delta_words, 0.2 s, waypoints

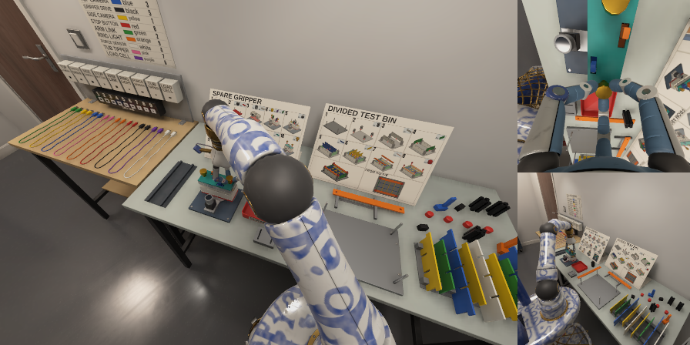R -101 548 466, 3 100 0, 70 -2 72, 20, tips 0 -18 145, 16 8 146, -16 9 146. Base. Camera 1478, 0 75 67, 100 0 0

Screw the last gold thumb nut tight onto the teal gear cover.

R right 1 near 1 cw 27 close 15t500509496i490494496m510491495 B500500500
